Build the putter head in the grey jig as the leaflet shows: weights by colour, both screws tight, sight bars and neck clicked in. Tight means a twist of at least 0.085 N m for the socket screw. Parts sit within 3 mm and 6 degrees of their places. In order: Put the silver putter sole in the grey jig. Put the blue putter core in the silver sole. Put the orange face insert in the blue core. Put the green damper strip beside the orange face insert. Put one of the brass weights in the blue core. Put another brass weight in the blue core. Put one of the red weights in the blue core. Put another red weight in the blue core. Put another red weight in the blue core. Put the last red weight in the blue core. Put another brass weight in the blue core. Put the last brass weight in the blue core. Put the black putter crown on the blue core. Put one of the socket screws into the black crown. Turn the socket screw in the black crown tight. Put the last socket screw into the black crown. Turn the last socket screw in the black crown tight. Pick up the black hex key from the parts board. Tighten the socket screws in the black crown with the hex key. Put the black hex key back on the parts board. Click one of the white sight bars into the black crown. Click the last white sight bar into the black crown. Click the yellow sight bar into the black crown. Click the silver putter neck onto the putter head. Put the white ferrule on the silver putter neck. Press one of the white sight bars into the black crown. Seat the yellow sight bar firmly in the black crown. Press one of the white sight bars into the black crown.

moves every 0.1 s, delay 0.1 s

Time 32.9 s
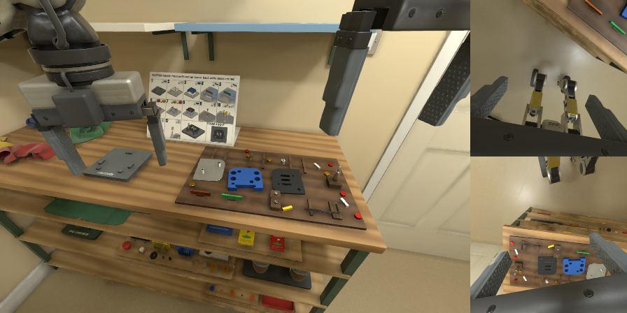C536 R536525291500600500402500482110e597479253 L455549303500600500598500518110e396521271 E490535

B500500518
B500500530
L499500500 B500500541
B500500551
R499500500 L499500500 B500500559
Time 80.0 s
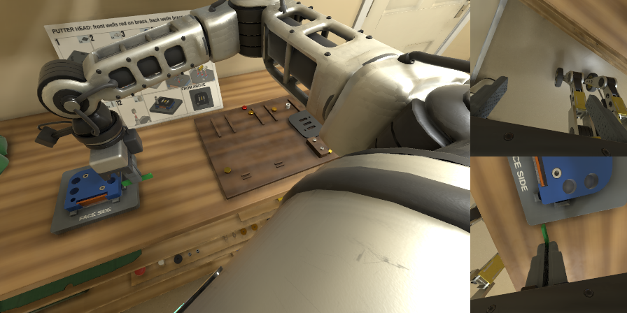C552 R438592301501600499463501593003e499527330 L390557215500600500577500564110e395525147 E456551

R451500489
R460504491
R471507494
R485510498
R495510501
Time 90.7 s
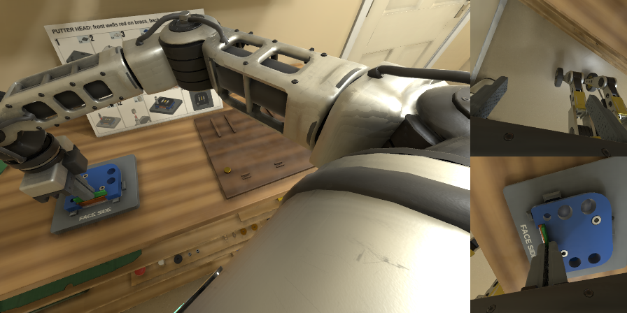C552 R416598295501600500465500594003e483532318 L390557215500600500577500564110e395525147 E456551

R500503499
R501503499
hold
R501503500
hold
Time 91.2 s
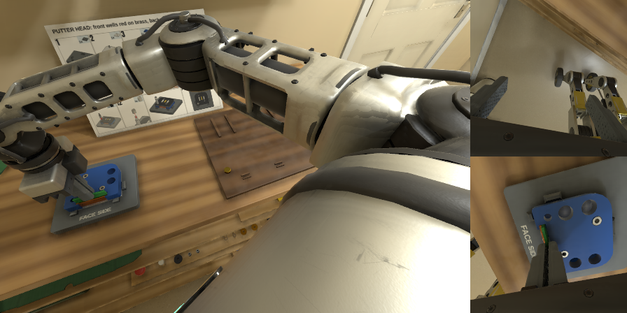C552 R416598295500600500465500594003e483532319 L390557215500600500577500564110e395525147 E456551

hold
R501504500
R501505500
R501506500
R501507501
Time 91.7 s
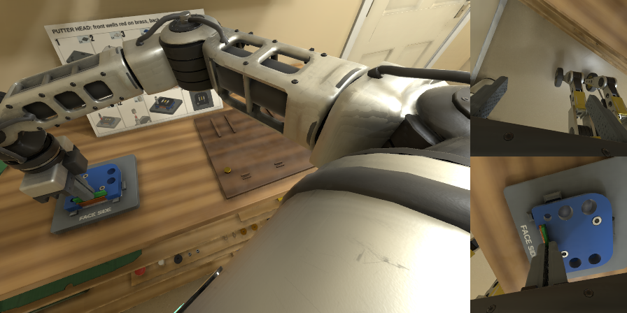C552 R416598295500600500465500594003e484532319 L390557215500600500577500564110e395525147 E456551

hold
hold
hold
hold
hold
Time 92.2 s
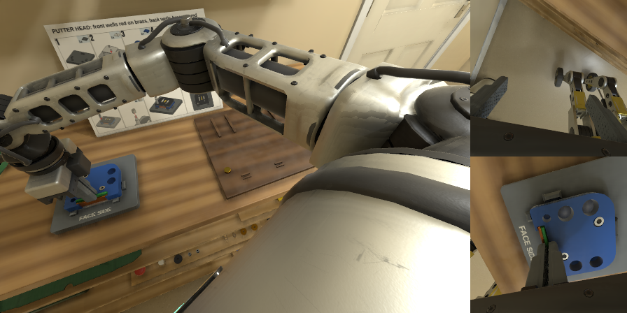C552 R417600295500600500465501594003e484533319 L390557215500600500577500564110e395525147 E456551

hold
R500500499
hold
R500501499
hold
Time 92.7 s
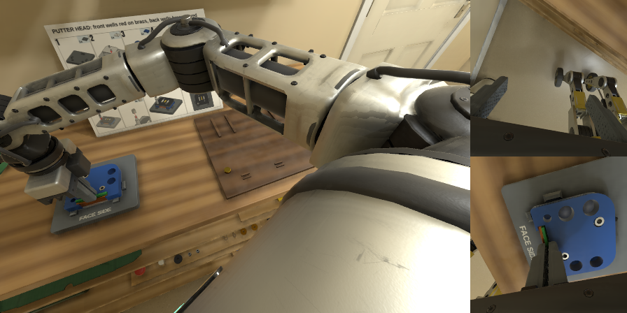C552 R417600295500600500465500594003e484533319 L390557215500600500577500564110e395525147 E456551

hold
R500500500500500500515
R500500500500500500506
hold
hold
hold
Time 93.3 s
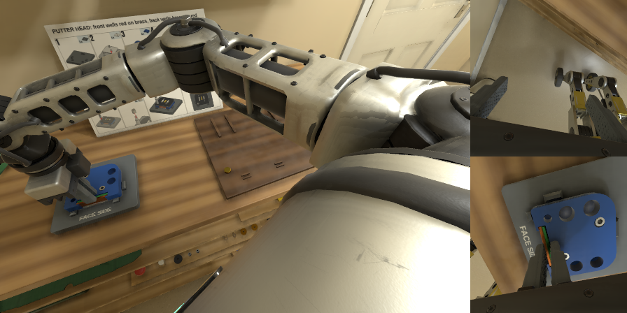C552 R417600295500600500465500594008e484533319 L390557215500600500577500564110e395525147 E456551

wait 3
R500495501
R502490501500501500500
R511488503500505500500
R522490506500510500504
R534494510500514500500
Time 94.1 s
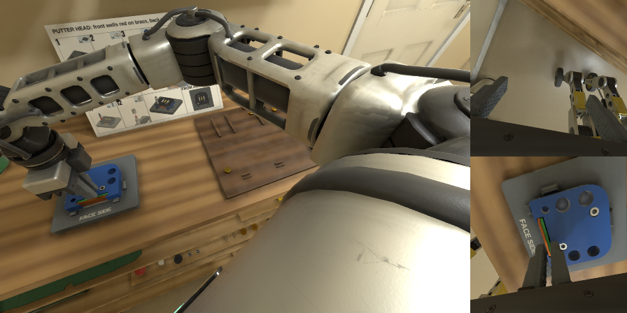C552 R420596296500600500470500595010e486531321 L390557215500600500577500564110e395525147 E456551

R543498513500517500503
R548500514500518500500
R549500514499518500503e544492523
R549500515499518499500e545494520
R549500515500518499503e548496517
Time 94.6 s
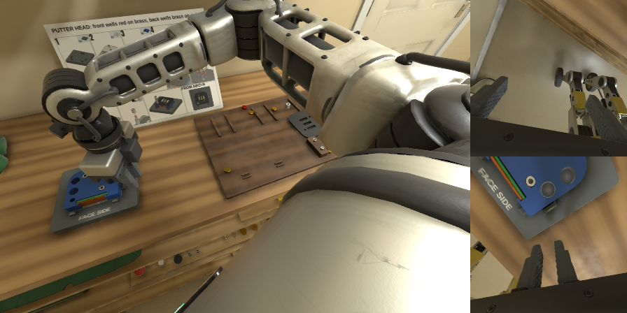C552 R444595303499600500501500600018e506527334 L390556215500600500577500564110e395525147 E456551

R550501515500517499500
R550501514500517499503
R549499515500518499500
R549500516500518499503
R548501515500517500500
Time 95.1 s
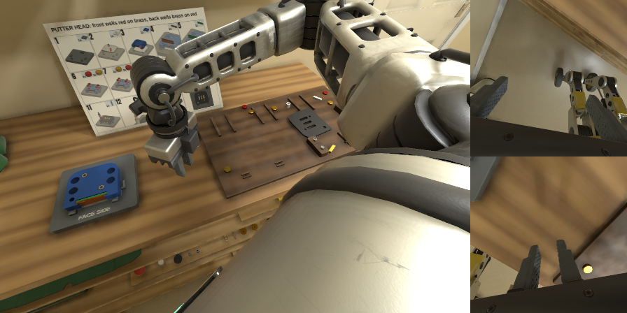C552 R474594313500600500538500593027e539526341 L390556215500600500577500564110e395525148 E456551

R546501514500517500500
R539504512500515499500
R530507509500512499500
R517509505500508499500e517501495
R507509503500505500505e507500498
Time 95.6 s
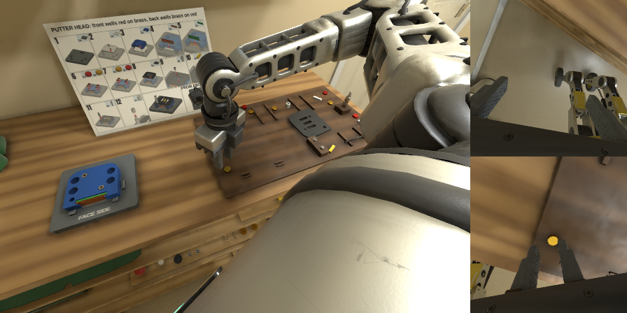C552 R492597318500600500559500580027e561529337 L390556215500600500577500564110e395525147 E456551

hold
R500502500500500499497
hold
R500500500500500500500
hold
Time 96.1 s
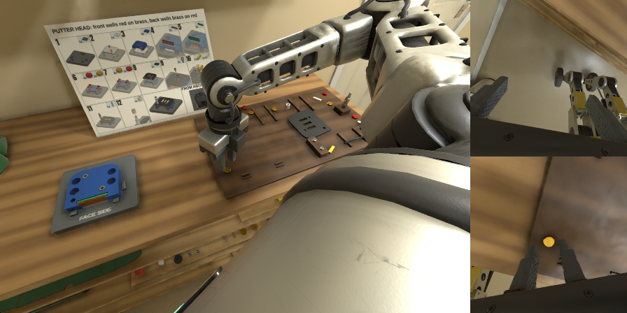C552 R493599318500600500561500579029e561529337 L390557215500600500577500564110e395525147 E456551

R500500500
hold
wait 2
R500508500
R500515499
R501516499
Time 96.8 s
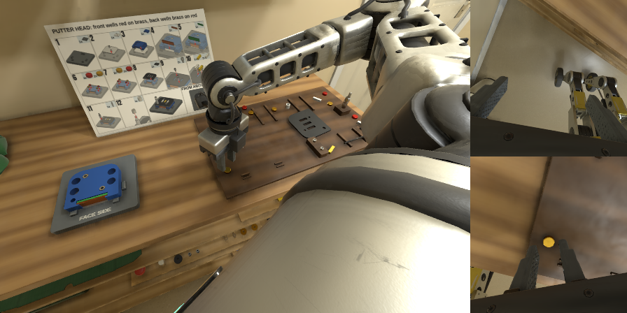C552 R493602318500600500561500579029e560530337 L390557215500600500577500564110e395525147 E456551

R501514499
hold
R500502500
hold
R500500500500500500471
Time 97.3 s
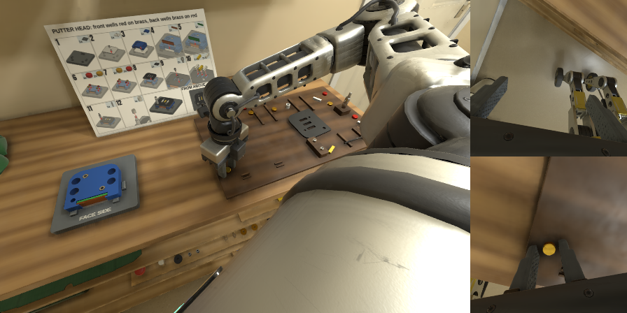C552 R493606318500600500561500579029e560532337 L390557215500600500577500564110e395525147 E456551

hold
hold
hold
R500497500
R500493500
R500492500
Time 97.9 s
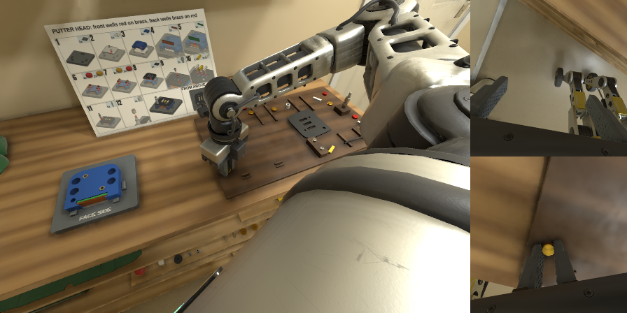C552 R493605318500600500561500579016e560531337 L390557215500600500577500564110e395525147 E456551

hold
hold
hold
R500494500
R498488500
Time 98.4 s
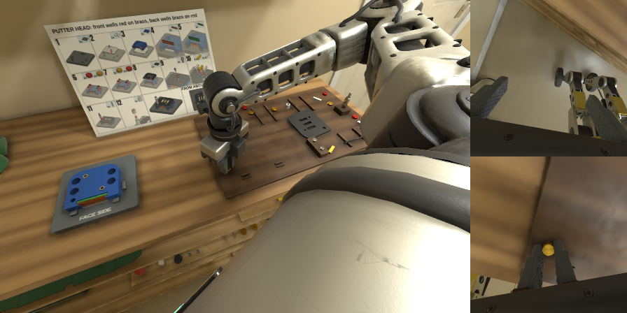C552 R493604318500600500561500579016e560531337 L390557215500600500577500564110e395525147 E456551

R491481498
R480477496
R466483494e462491509
R454493491e449491510
R449498489
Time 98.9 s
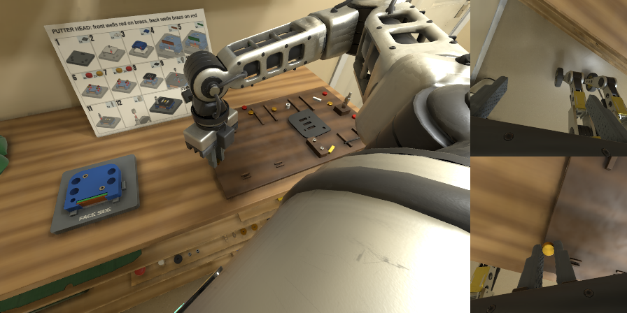C552 R481594316500600500561500579016e545526340 L390556215500600500577500564110e395525147 E456551

R448499489
R449500489
R449501489
R448500490
R449500490
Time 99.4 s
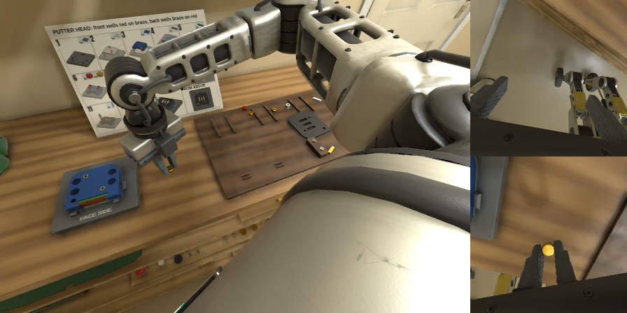C552 R456595310501600500561500579016e521528339 L390557215500600500577500564110e395525147 E456551

R449500489
R449500489
R449500490
R449499490
R450499490
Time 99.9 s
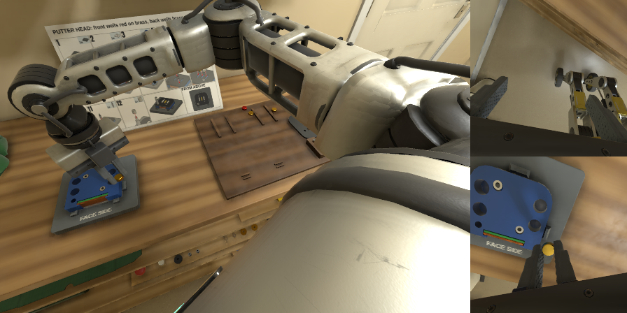C552 R428595304501600500561500579016e495530328 L390557215500600500577500564110e395525147 E456551

R452500490
R460504493
R471507496
R485510499
R496511500
